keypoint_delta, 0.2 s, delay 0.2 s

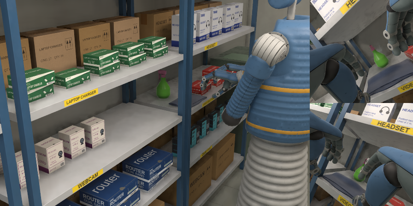R 451 768 2477, -63 77 -6, -77 -61 18, 58, tips 27 33 198, 37 117 200, 7 117 200, -22 118 194. L 355 767 2332, -56 81 19, 73 59 -36, 58, tips 27 -33 198, 37 -117 200, 7 -117 200, -22 -118 193. Camera 1893, 0 34 94, 100 1 0

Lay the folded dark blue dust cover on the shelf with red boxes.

done
